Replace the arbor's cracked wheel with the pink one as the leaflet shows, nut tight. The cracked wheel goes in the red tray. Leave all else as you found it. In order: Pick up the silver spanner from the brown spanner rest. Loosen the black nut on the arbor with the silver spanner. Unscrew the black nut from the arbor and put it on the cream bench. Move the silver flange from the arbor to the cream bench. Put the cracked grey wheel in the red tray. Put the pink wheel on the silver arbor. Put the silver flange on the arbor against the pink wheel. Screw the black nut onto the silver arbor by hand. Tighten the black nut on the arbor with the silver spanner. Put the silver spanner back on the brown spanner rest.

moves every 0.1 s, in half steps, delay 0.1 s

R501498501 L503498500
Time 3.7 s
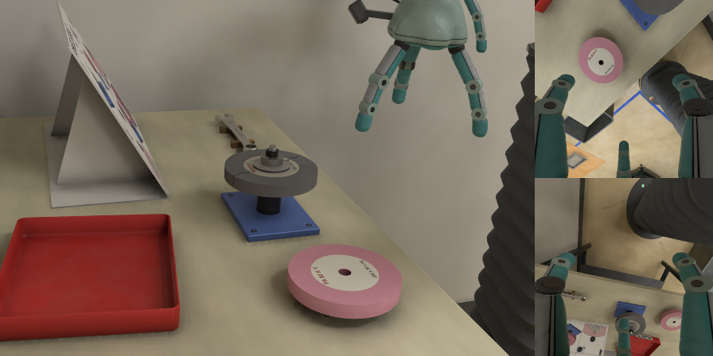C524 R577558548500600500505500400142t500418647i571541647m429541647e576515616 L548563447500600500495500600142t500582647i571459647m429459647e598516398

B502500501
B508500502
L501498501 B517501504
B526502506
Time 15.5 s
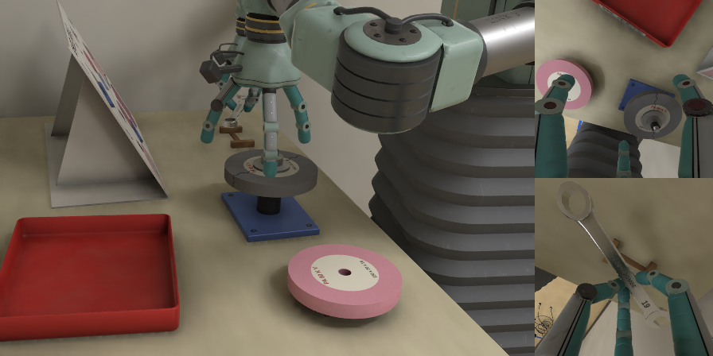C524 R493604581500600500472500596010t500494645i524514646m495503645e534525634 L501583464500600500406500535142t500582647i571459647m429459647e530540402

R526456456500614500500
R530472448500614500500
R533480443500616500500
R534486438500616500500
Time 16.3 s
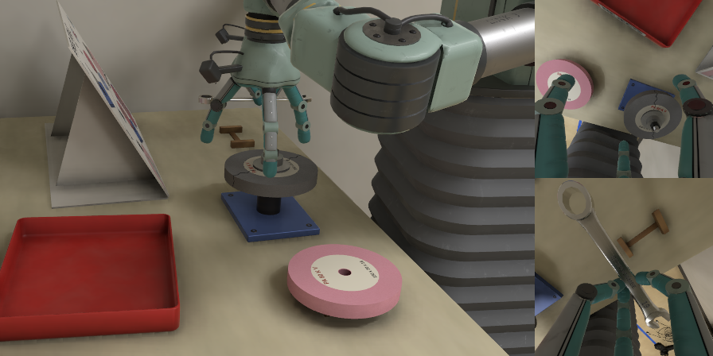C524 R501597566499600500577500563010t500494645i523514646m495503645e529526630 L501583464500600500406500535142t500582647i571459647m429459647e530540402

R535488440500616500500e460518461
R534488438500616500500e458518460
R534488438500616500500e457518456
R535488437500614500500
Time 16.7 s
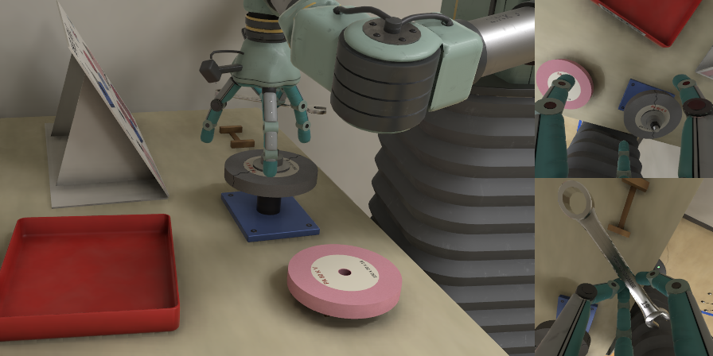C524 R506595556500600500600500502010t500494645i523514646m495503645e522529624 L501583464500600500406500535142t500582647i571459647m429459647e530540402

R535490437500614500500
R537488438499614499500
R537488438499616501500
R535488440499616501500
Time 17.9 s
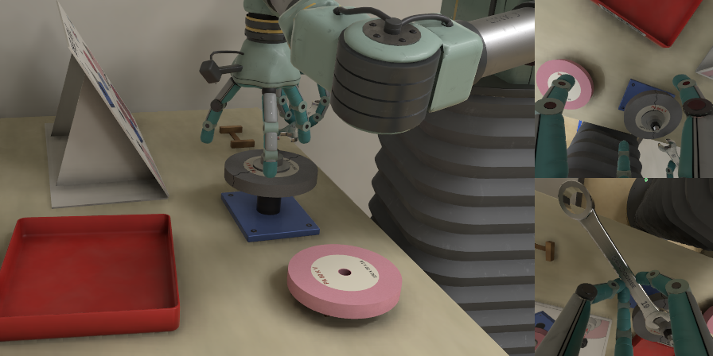C524 R516594529500600500510500401010t500494645i523514646m495503645e506544598 L501583464500600500406500535142t500582647i571459647m429459647e530540402

hold
hold
hold
hold
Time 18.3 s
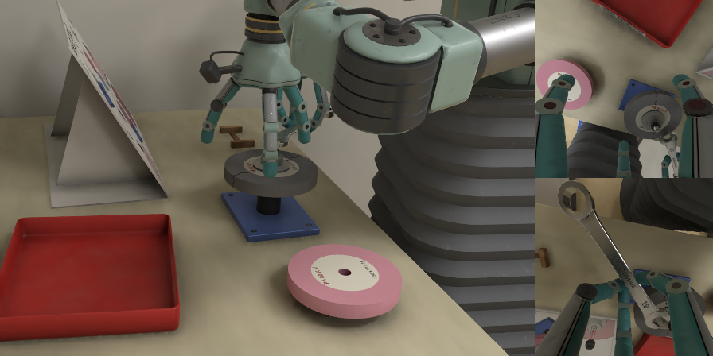C524 R515595525499600500498500400010t500494645i523514646m495503645e504546593 L501583463500600500406500535142t500582647i571459647m429459647e530540402

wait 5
R498500490501494499500
R497502480501490499500
R495502473501490499500
R497500472
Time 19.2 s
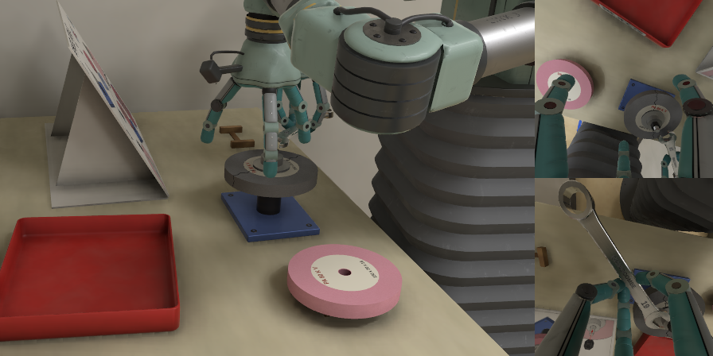C524 R515595524500600500500500400010t500494645i523514646m495503645e504546592 L501583464500600500406500535142t500582647i571459647m429459647e530540402

R497498475500496500500
R498496476
R498496482
R500496486
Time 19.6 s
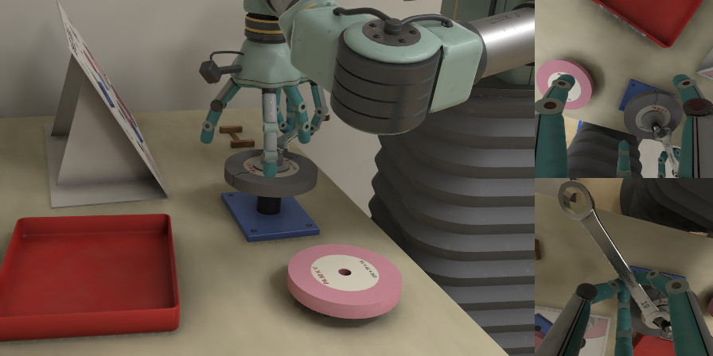C524 R514595520500600500503500400010t500494645i523514646m495503645e502547587 L501583463500600500406500535142t500582647i571459647m429459647e530540402

R500498489
R500496489
R500496486
R500496489
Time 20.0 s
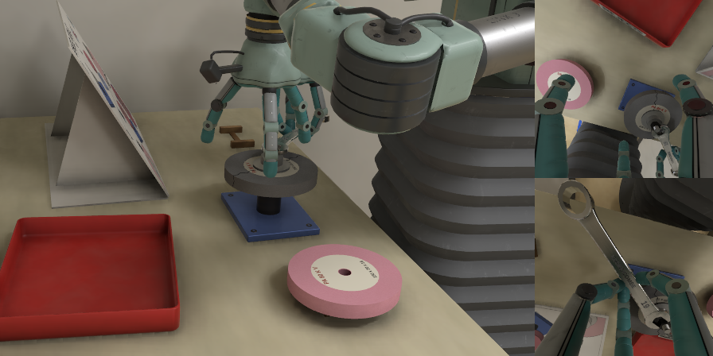C524 R513596518500600500503500400010t500494645i523514646m495502645e502547586 L501583464500600500406500535142t500582647i571459647m429459647e530540402

hold
R501496496
hold
hold
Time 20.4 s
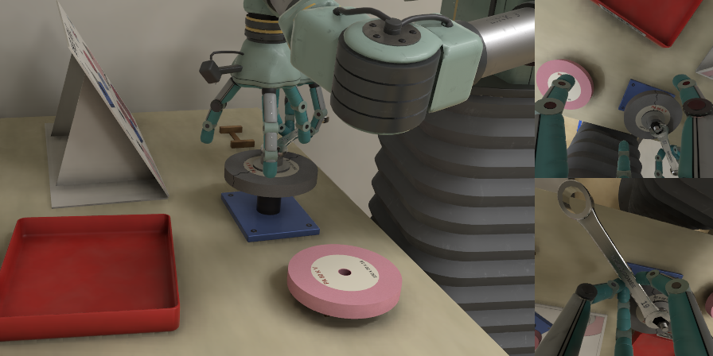C524 R513595517500600500504500400010t500494645i523514646m495502645e501547584 L501583464500600500406500535142t500582647i571459647m429459647e530540402

hold
R501498493
R500498489
R500498483
R500496483
R500496486
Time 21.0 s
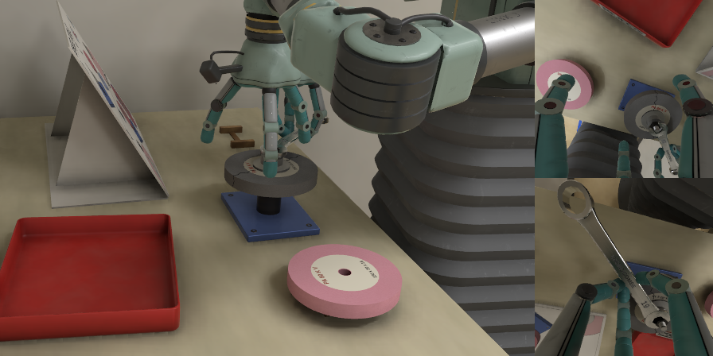C524 R513596516500600500503500400010t500494645i523514646m495502645e501547583 L501583464500600500406500535142t500582647i571459647m429459647e530540402

R500496489500498500500
R493496496500488500500
R483496500500478500500
R476496502500468500500
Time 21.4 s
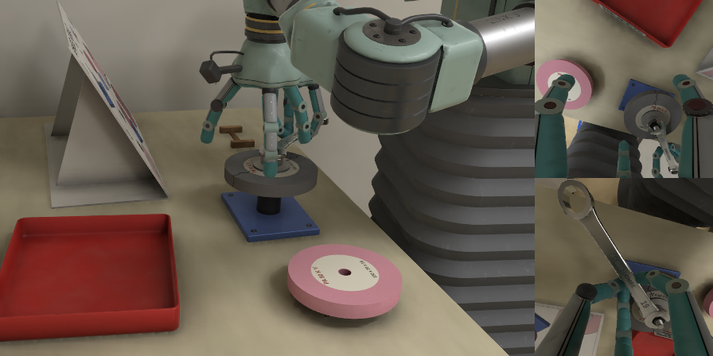C524 R512596514500600501506501400010t500494645i523513646m495502645e500546582 L501583464500600500406500535142t500582647i571459647m429459647e530540402

R470496502500462500500
R465496502499460501500
R459496502499460501500i471482483m526485477
R453496502497460503500
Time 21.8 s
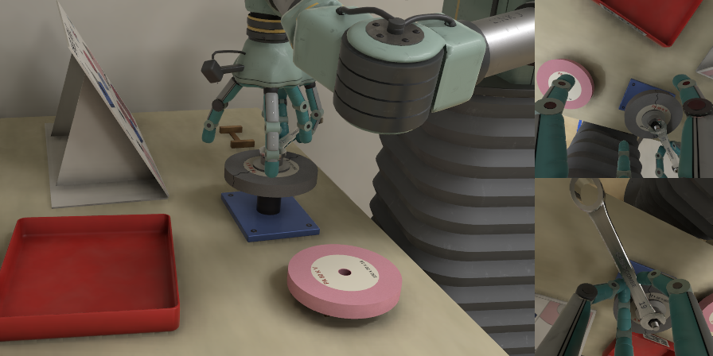C524 R510595514501600501525501403010t500495645i524515646m496503645e500544583 L501583463500600500406500535142t500582647i571459647m429459647e530540402

R453498502497460503500
R453498500497460503500
R456496497499460501500
R460496492499460501500
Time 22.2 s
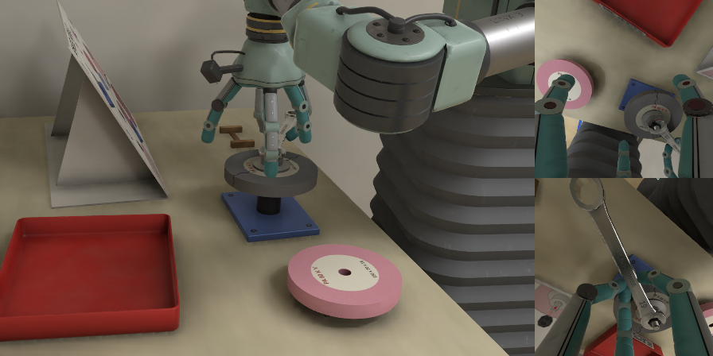C524 R505596514501600500542500409010t500495645i525515646m496503645e500541584 L501583464500600500406500535142t500582647i571459647m429459647e530540402

R464496491500458503500
R469496489500458503500i470484482
R473496488499458501500
R476496488500460500500
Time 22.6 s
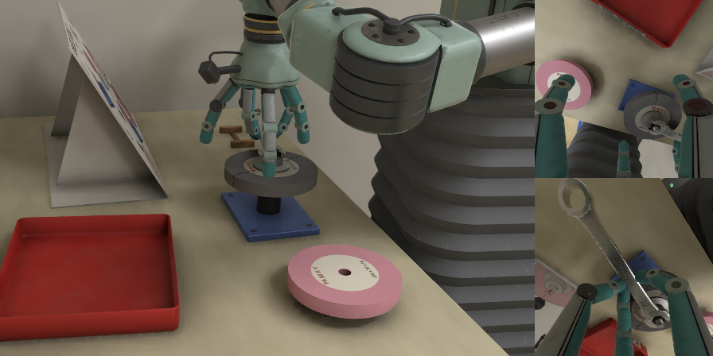C524 R498596513500600500562500421009t500495645i525512646m496503645e499538583 L500583464500600500406500535142t500582647i571459647m429459647e530540402

R477496486500462500500
R483496489500472500500
R490496493500482500500
hold
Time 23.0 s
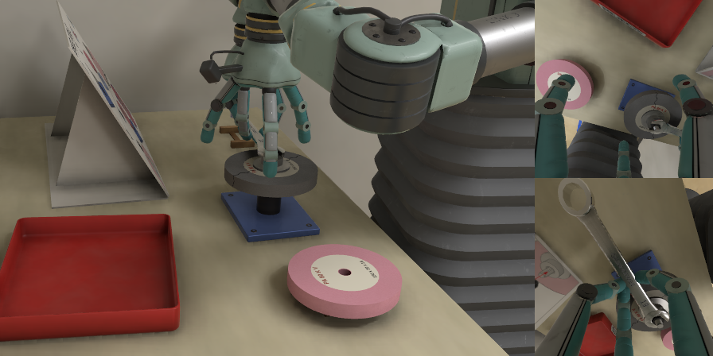C524 R495596512501600500574500433009t500494645i524512646m495503645e499536581 L501583464500600500406500535142t500582647i571459647m429459647e530540402

hold
hold
hold
R497496509 L504498507500516500500t500497500i497502500m503502500
R491496519 L506500514500532500500t500495502i493504503m507504503
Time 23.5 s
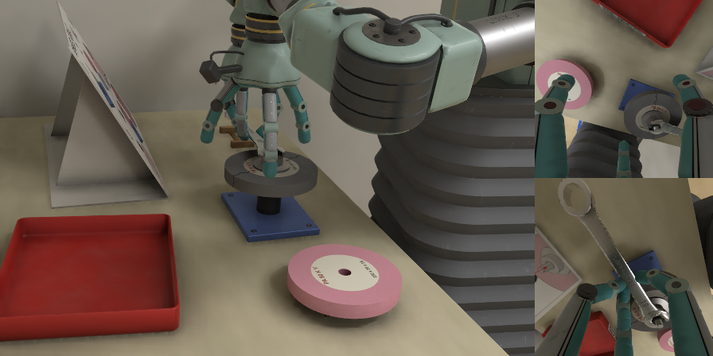C524 R494596511501600500577500436009t500494645i524512646m495503645e499536581 L501583464500600500406500535142t500582647i571459647m429459647e530540402

R484496526 L506500522500552500500t500497500i498501500m502501500
R478496534 L506500531500566500500t500492499i494504499m506504499
R473494543 L506500537500574500500t500491499i493504499m507504499
R466492553 L508500538500580500500t500495501i498501501m502501501
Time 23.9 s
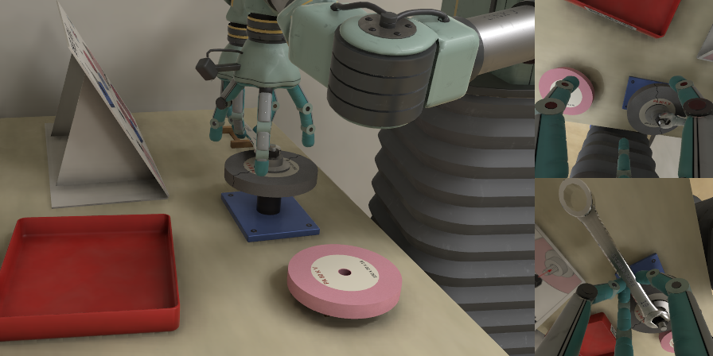C524 R492596514501600500577500436009t500495645i524513646m495503645e499535584 L501583466500600500416500554136t500576647i566462648m434462648e529538403

R459490572 L509502539500582500500t500490502i486508503m514508503
R454490592 L511502538500582500500t500498499i495503499m505503499e484488526
R450492616 L511502538500582500500t500493499i494503498m506503498
R451494633500502500500 L511502538500582500500t500495499i497502498m503502498
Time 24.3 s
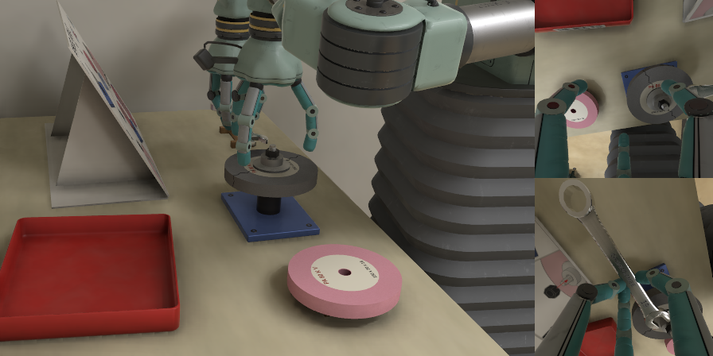C524 R486595523501600500577500436009t500495645i524513646m495503645e502533592 L502584472500600500444500583111t500566648i554469649m446469649e526535407

R451494641 L509502537501582501500t500492500i492504499m508504499
R455494637 L509502537501582501500t500493500i491505500m509505500
R463494614 L509502537501582501500t500492500i490506500m510506500
R474496585501502501500 L511502535500582500500t500493500i490506500m510506500
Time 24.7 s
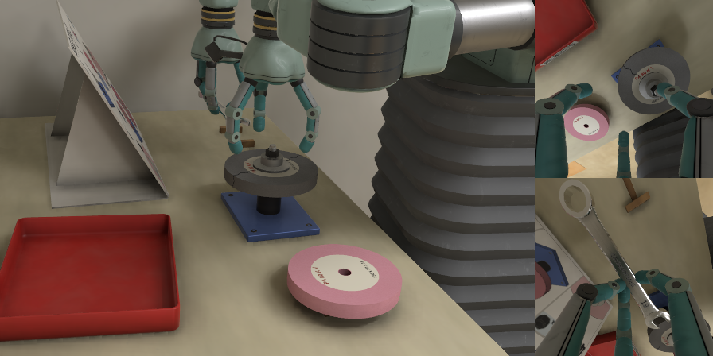C524 R477594546501600500576499435009t500495645i524512646m495503645e511531609 L503585478500600500489500599095t500558647i547473647m453473647e523532412

R484496551 L509500537500582500500t500493500i490506500m510506500
L509502534500580500500t500493500i490506500m510506500e485486533
L509502534500580500500t500493500i495503500m505503500e487488529
L511502535500582500500t500489500i493504500m507504500e487492531
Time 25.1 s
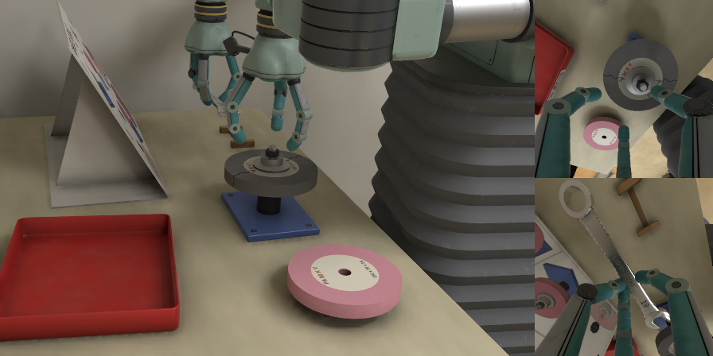C524 R474594554501600500576500435009t500495645i524512646m495503645e513530613 L504585483500600500526501597074t500550647i537479647m463479647e521529415

L511502535500582500500t500488500e487488531
L509504537500580500500t500488500i492505500m508505500
L509514531500570500500t500487500i491505500m509505500
L508528524501556499500t500487500
